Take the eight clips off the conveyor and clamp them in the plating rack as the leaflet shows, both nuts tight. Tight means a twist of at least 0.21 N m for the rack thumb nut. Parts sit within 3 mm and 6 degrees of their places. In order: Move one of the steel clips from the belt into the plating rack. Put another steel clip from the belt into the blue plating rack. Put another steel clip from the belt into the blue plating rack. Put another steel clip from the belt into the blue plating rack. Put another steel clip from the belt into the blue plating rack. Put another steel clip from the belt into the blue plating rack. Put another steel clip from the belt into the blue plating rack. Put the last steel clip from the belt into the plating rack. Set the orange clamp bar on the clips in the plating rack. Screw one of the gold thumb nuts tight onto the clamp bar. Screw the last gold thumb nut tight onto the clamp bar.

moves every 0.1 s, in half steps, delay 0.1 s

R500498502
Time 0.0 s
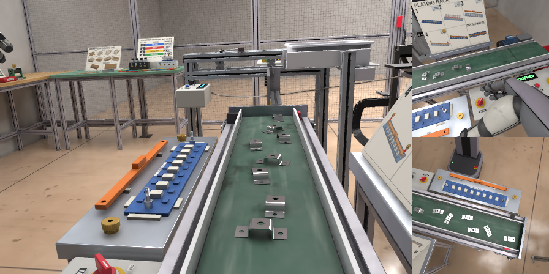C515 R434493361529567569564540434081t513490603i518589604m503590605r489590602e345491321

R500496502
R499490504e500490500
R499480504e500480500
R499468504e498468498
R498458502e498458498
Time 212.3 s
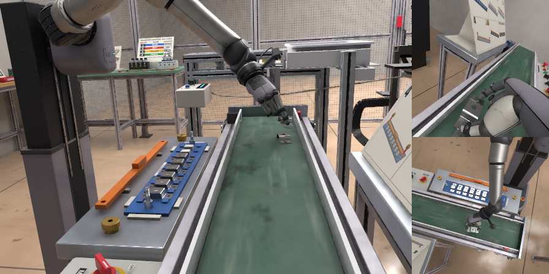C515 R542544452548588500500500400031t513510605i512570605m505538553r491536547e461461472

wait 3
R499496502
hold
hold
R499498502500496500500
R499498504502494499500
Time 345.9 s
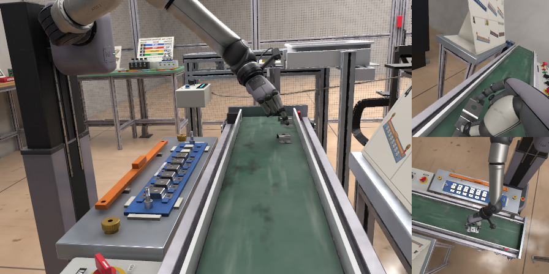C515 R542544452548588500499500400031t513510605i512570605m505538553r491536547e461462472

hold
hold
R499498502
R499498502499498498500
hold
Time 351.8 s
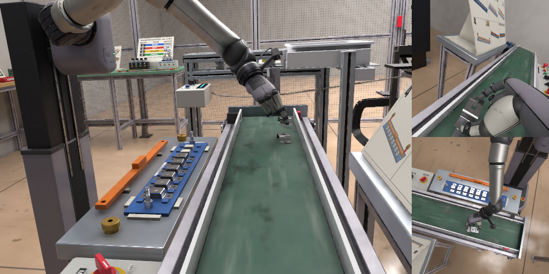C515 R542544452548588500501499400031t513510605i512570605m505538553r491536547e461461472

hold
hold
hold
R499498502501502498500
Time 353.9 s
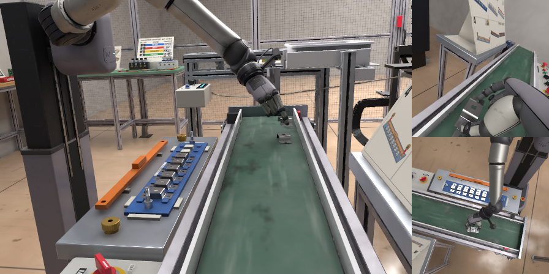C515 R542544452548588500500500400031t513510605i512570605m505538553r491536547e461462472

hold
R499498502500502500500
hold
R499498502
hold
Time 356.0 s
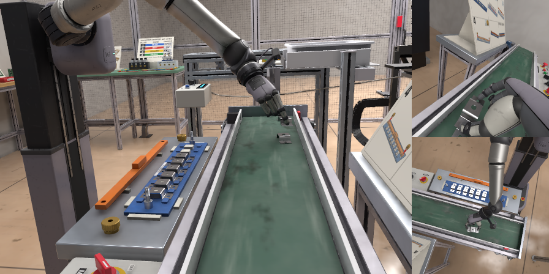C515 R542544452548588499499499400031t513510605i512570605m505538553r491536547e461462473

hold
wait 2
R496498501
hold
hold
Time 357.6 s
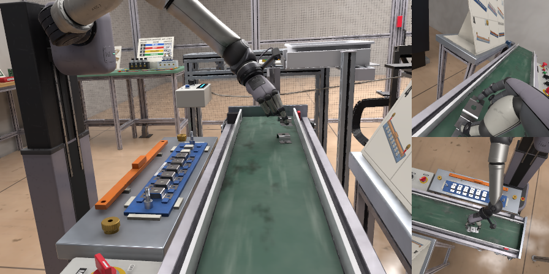C515 R542544452548588499499500400031t513510605i512570605m505538553r491536547e461461472

R499498502
hold
hold
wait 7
R499498502499498498500
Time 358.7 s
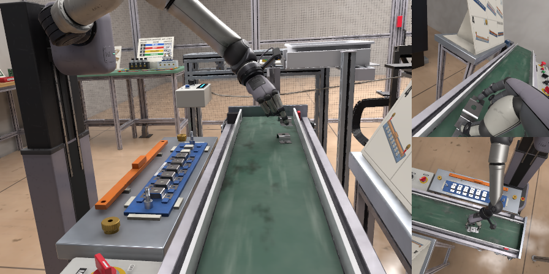C515 R542544452548588499498500400031t513510605i512570605m505538553r491536547e461462473

hold
hold
hold
R499496502
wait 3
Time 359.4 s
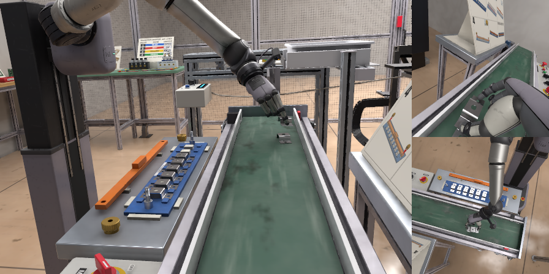C515 R542544452548587499499500400031t513510605i512570605m505538553r491536547e461462472

R499498502501498502500
hold
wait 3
R499496502499502498500
hold
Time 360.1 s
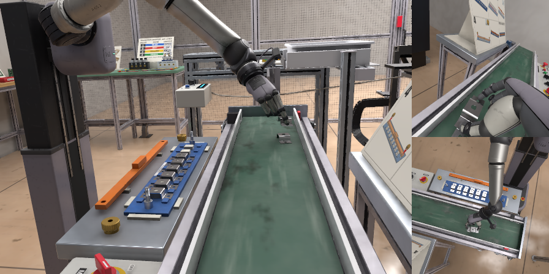C515 R542544452548588500500500400031t513510605i512570605m505538553r491536547e461462472

hold
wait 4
R497498503498498501500
hold
hold
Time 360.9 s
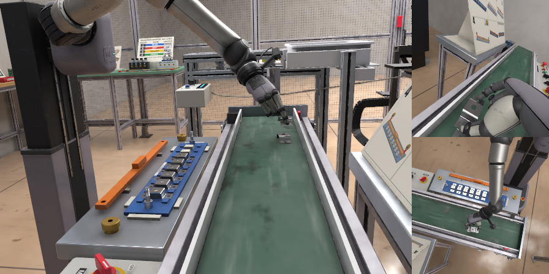C515 R542544452548588500499500400031t513510605i512570605m505538553r491536547e461461472

R499498504
hold
hold
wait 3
R499498502501500502500
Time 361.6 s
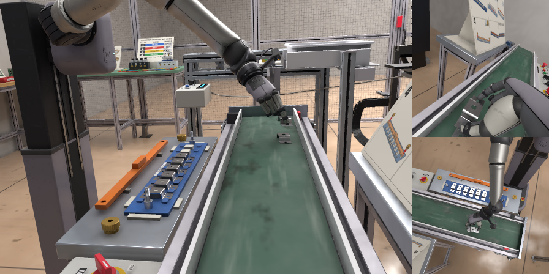C515 R542544453548588499500499400031t513510605i512570605m505538553r491536547e461461472

hold
hold
hold
R497496503499496498500
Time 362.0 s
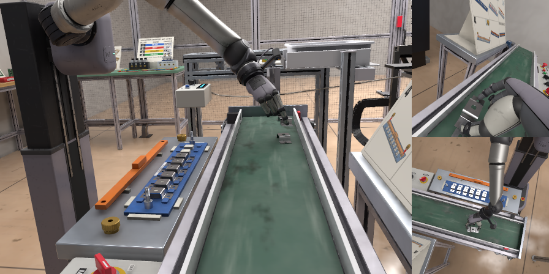C515 R542544453547588500500500400031t513510605i512570605m505538553r491536547e461462472

R497496503501494498500
hold
hold
hold
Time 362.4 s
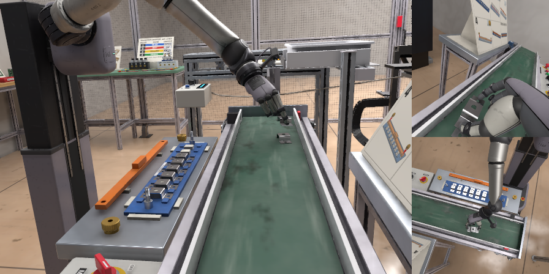C515 R542544453548588502503500400031t513510605i512570605m505538553r491536547e460461472

hold
R500498500498502501500
hold
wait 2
R499496502500502500500
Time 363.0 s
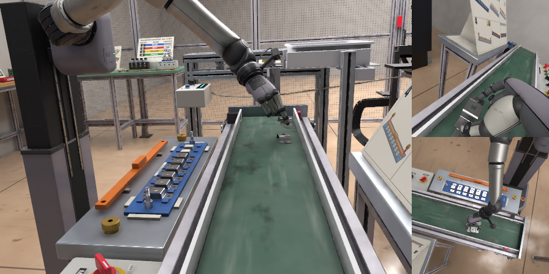C515 R542544452548588501502500400031t513510605i512570605m505538553r491536547e460461472

R499496502499504498500
hold
hold
hold
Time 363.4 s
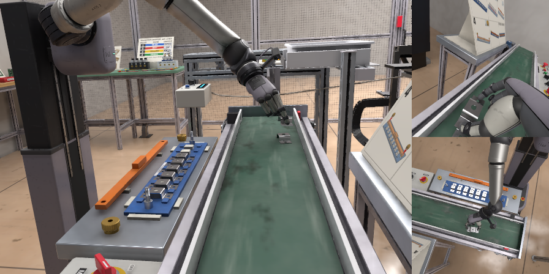C515 R542544452548588500500500400031t513510605i512570605m505538553r491536547e461461472

R497498503
R497498505501500502500
hold
hold
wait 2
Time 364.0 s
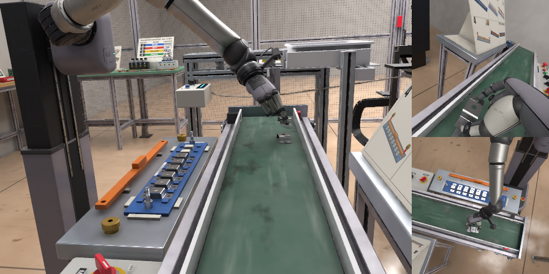C515 R542544453548588500500500400031t513510605i512570605m505538553r491536547e461461472

R498498501
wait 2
R499496502499500498500
R499496502
hold
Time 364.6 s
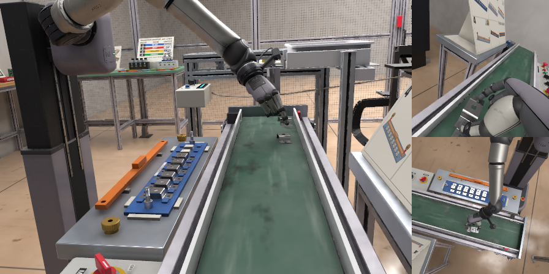C515 R542544452548588500500500400031t513510605i512570605m505538553r491536547e461461472

hold
R499498502500498500500
R499498502500496500500
hold
hold
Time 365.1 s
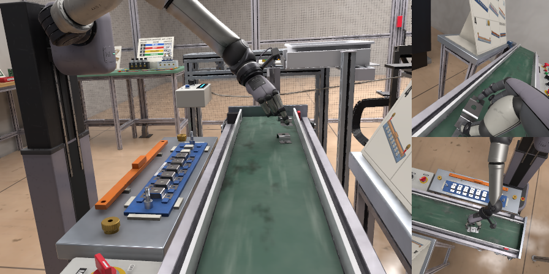C515 R542544452548588501501500400031t513510605i512570605m505538553r491536547e460461472

hold
R499498502500504500500
R499498502498506501500
hold
hold
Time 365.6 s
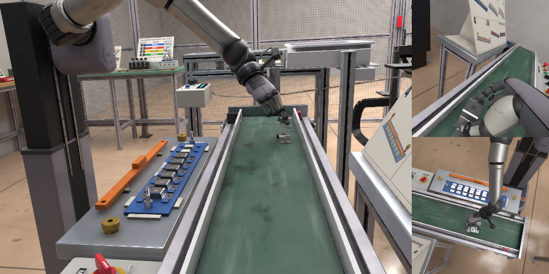C515 R542544452548588500500500400031t513510605i512570605m505538553r491536547e461462472

hold
hold
R497496505502498499500
hold
hold
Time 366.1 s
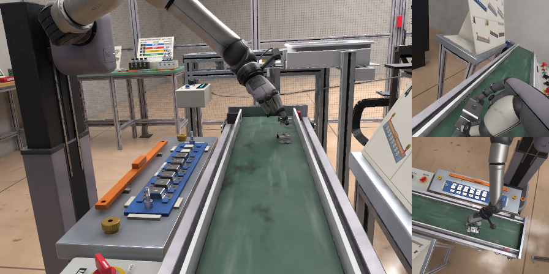C515 R542544453548588500500500400031t513510605i512570605m505538553r491536547e461462472

R499498502
hold
hold
hold
R498498501
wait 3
R499496502498498501500
R499496504498496501500
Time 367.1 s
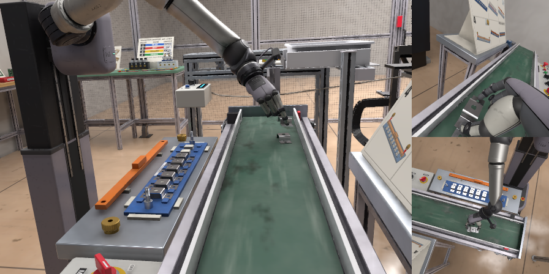C515 R542544452548588500500500400031t513510605i512570605m505538553r491536547e461461472

hold
hold
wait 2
R498498501499502498500
hold
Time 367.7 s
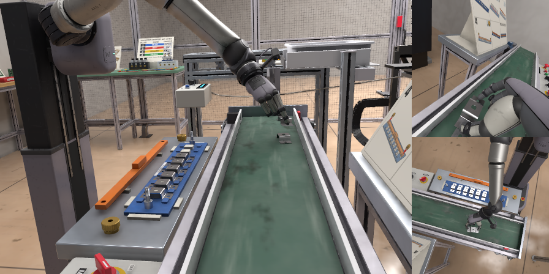C515 R542544453548588500502500400031t513510605i512570605m505538553r491536547e461461472

R499498502500502500500
hold
hold
hold
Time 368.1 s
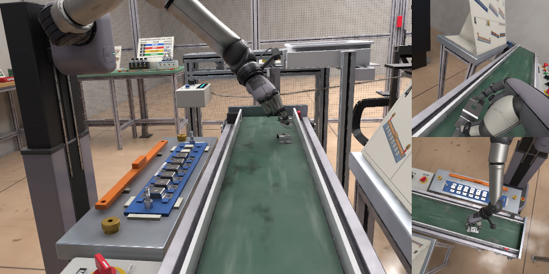C515 R542544452548588500501500400031t513510605i512570605m505538553r491536547e461461472

hold
R498496501500502500500
hold
hold
R499498502
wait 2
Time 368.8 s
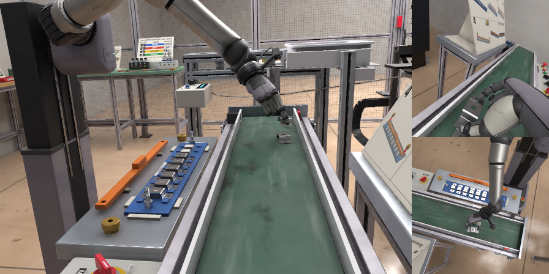C515 R542544452548588500500500400031t513510605i512570605m505538553r491536547e461462472

hold
hold
hold
hold
R497498503
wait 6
R499496502499502498500
hold
hold
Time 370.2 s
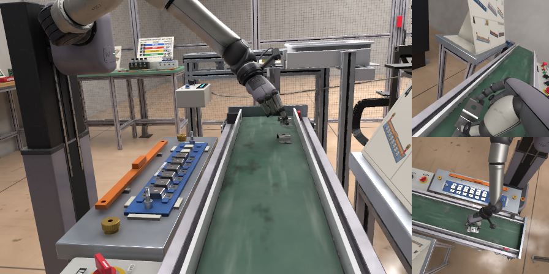C515 R542544452548588499499500400031t513510605i512570605m505538553r491536547e461461472

R499498502500502500500
hold
hold
hold
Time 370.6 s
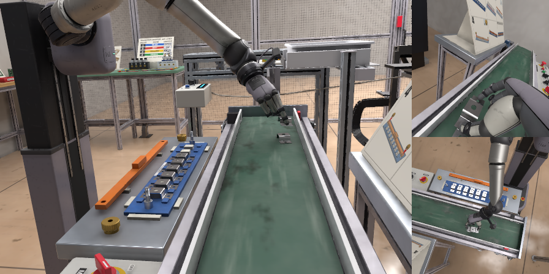C515 R542544452548588499498500400031t513510605i512570605m505538553r491536547e461462472

R499496502500498500500
R499496502500496500500
hold
R499498502
hold
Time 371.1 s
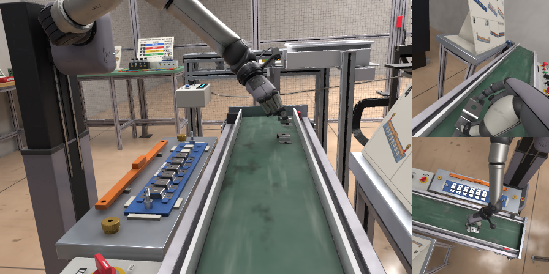C515 R542544452548588500500500400031t513510605i512570605m505538553r491536547e461461472

hold
hold
R497498505498502501500
hold
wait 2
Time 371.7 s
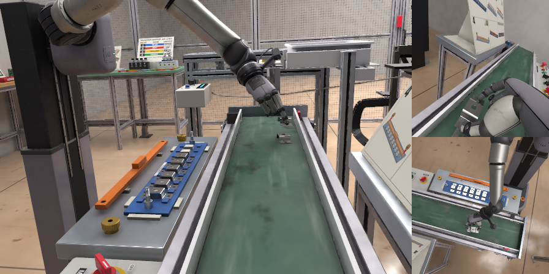C515 R542544453548588499499499400031t513510605i512570605m505538553r491536547e461462473

hold
hold
hold
R501496502
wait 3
R496498501502498499500
hold
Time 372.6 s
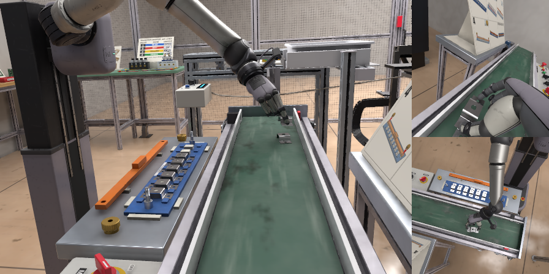C515 R542544453548588499499499400031t513510605i512570605m505538553r491536547e461462473

R496498501500498500500
hold
hold
hold
R499498504500502500500
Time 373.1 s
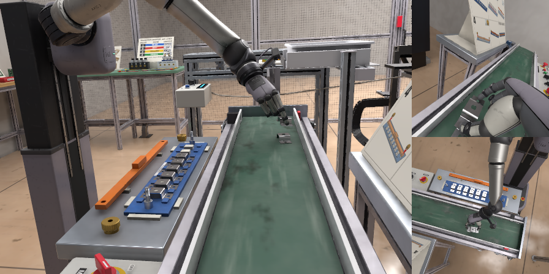C515 R542544452548588500500500400031t513510605i512570605m505538553r491536547e461461472

hold
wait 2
R499496502
R499496502500498500500
hold
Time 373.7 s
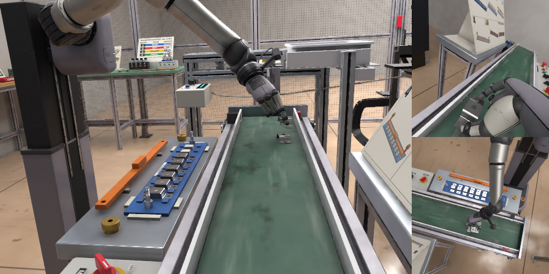C515 R542544453548588500499500400031t513510605i512570605m505538553r491536547e461462472

hold
R498498501
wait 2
R498498501499502498500
hold
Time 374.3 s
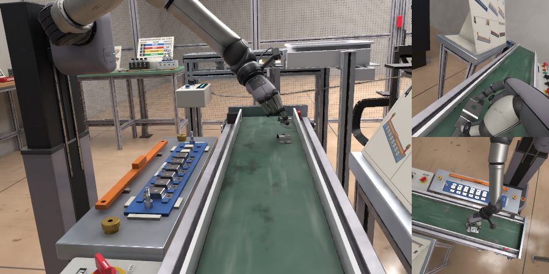C515 R542544452548588500500500400031t513510605i512570605m505538553r491536547e461462472

hold
R499496502498502501500
hold
hold
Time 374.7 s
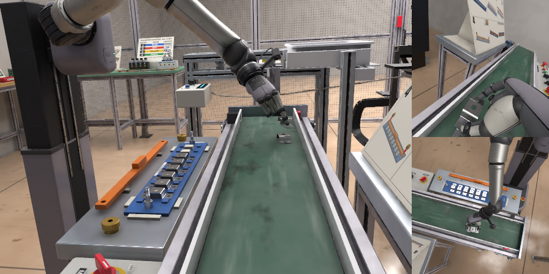C515 R542544452548588499499500400031t513510605i512570605m505538553r491536547e461462472

hold
R499498502
R499498502500498500500
hold
hold
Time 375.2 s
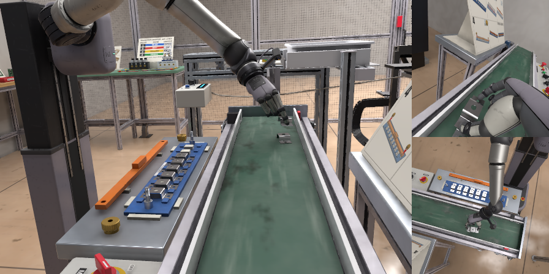C515 R542544452548588499499499400031t513510605i512570605m505538553r491536547e461462473

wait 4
R497498505502500499500
hold
hold
hold
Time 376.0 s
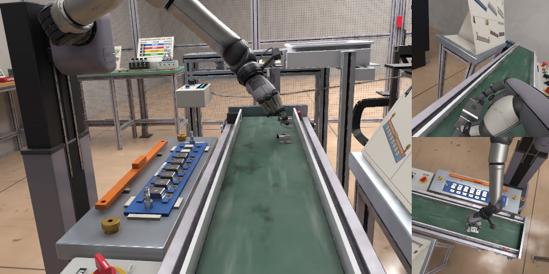C515 R542544452548588500499500400031t513510605i512570605m505538553r491536547e461462472

R499496502498498501500
R499496502498494501500
hold
hold
hold
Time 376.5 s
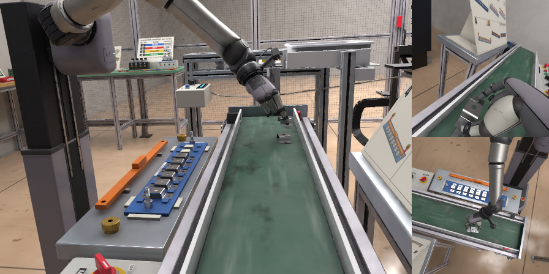C515 R542544453548588501502500400031t513510605i512570605m505538553r491536547e460461472

R499494502500502500500
R499492502500506500500
R499496502500508500500
R499500502
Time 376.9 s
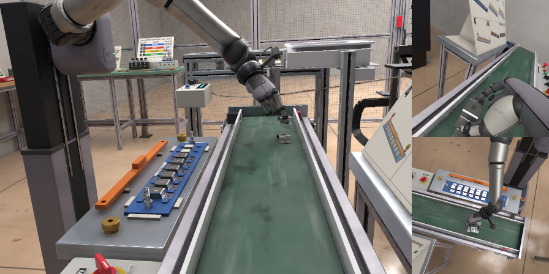C515 R542544452548588500500500400031t513510605i512570605m505538553r491536547e460461472

R499502502
hold
hold
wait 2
R499498502499498498500
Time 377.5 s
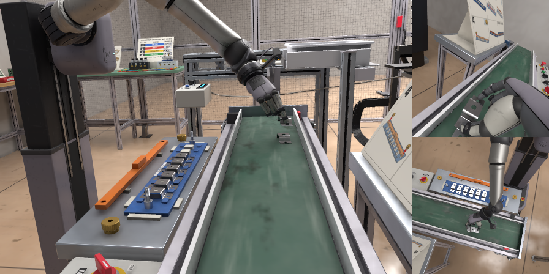C515 R542544452548588499498500400031t513510605i512570605m505538553r491536547e461462473

R498498501499496498500
hold
hold
hold
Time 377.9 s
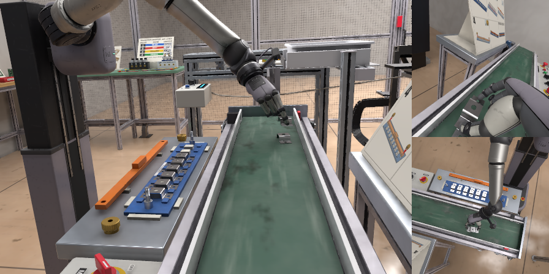C515 R542544452548588500500500400031t513510605i512570605m505538553r491536547e461461472

R499498504500502500500
hold
hold
hold
R499496502
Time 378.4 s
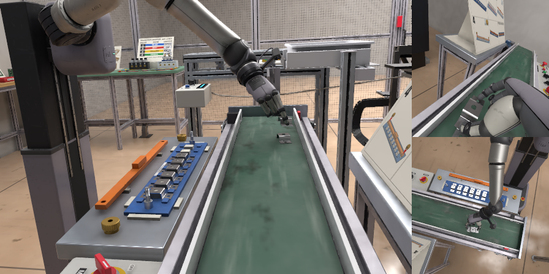C515 R542544452548588500499500400031t513510605i512570605m505538553r491536547e461462472

hold
hold
R499496502499498502500
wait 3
R497498503499500498500
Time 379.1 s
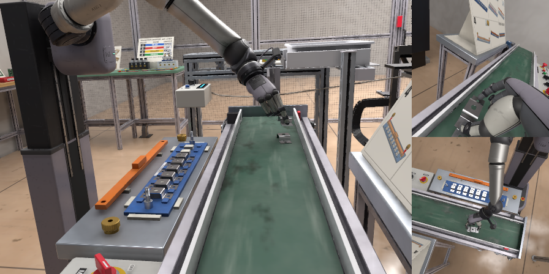C515 R542544452547588500500500400031t513510605i512570605m505538553r491536547e461462472

hold
hold
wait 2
R499498502500498500500
hold
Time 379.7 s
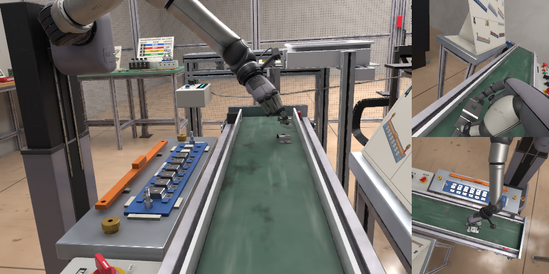C515 R542544452548588499500499400031t513510605i512570605m505538553r491536547e461461472

hold
hold
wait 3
R499496502502502499500
R499496504502504499500
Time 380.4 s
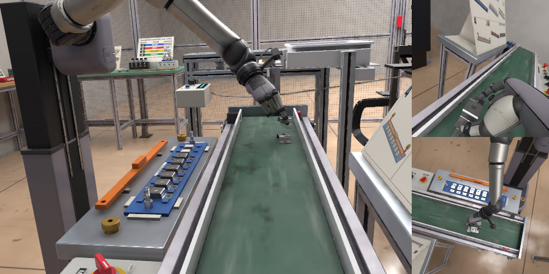C515 R542544452548588500501500400031t513510605i512570605m505538553r491536547e461461472

hold
hold
R499498502
hold
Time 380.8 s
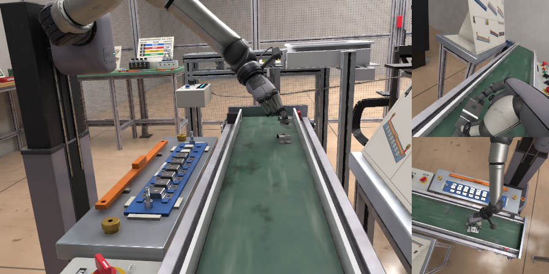C515 R542544453548588500499501400031t513510605i512570605m505538553r491536547e461461472

hold
hold
R499498502498500501500
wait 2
R498498501
R498498501499502498500
hold
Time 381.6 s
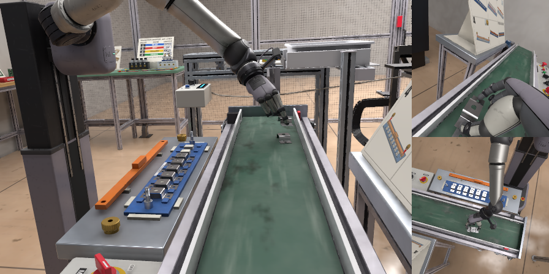C515 R542544452548588499499500400031t513510605i512570605m505538553r491536547e461462473

hold
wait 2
R499498502500498500500
hold
hold
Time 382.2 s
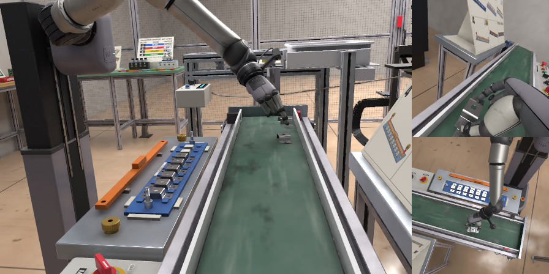C515 R542544452548588499499500400031t513510605i512570605m505538553r491536547e461462473

hold
R499496502
hold
R497496503
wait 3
R499496502499500502500
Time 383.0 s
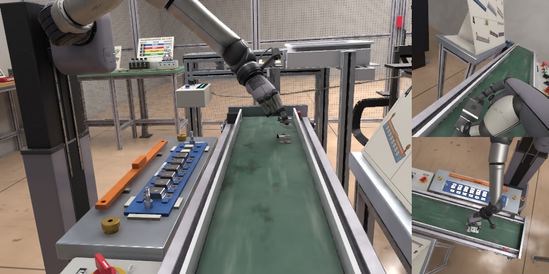C515 R542544452548588499499500400031t513510605i512570605m505538553r491536547e461461472

hold
hold
R499498502500498500500
hold
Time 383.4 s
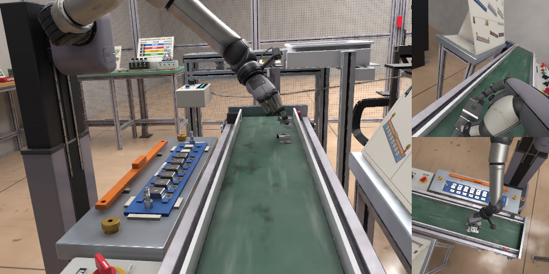C515 R542544452547588499499499400031t513510605i512570605m505538553r491536547e461461472

hold
hold
R499498502499502498500
hold
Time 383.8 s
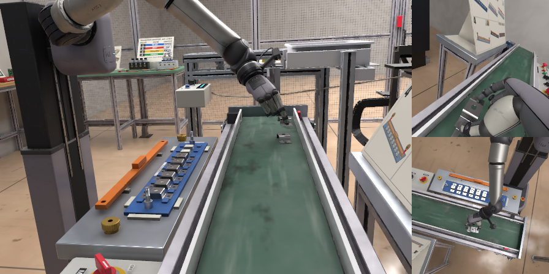C515 R542544452547588500500500400031t513510605i512570605m505538553r491536547e461461472

hold
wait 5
R499498502502500499500
hold
hold
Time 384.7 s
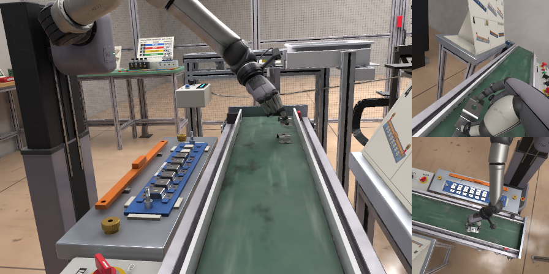C515 R542544452548588499499500400031t513510605i512570605m505538553r491536547e461462472

R499496504500498500500
hold
hold
R497498503
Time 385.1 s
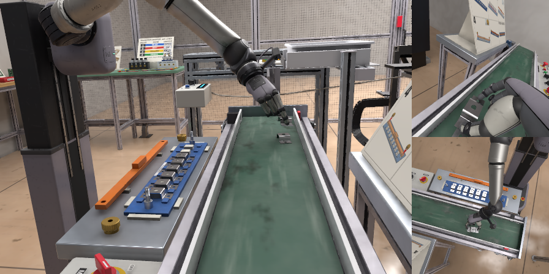C515 R542544453548588500500500400031t513510605i512570605m505538553r491536547e461461472

hold
hold
hold
R499496502498500501500
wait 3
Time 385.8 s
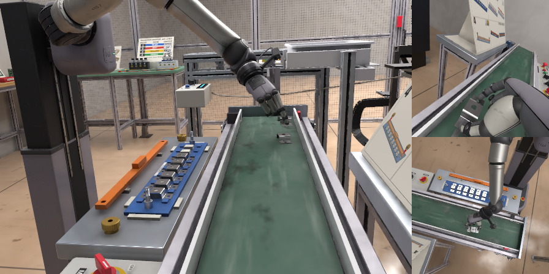C515 R542544453548588500500500400031t513510605i512570605m505538553r491536547e461461472

R499498502
R499498502500502500500
hold
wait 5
R498498501499502498500
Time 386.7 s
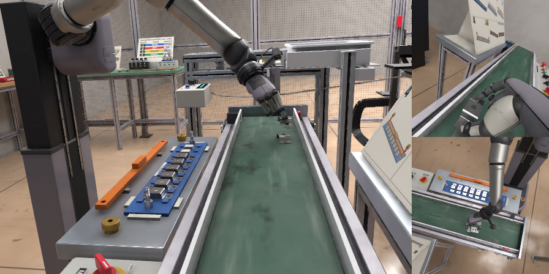C515 R542544453548588499499500400031t513510605i512570605m505538553r491536547e461462472

hold
hold
R499498502
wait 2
R499498502500498500500
hold
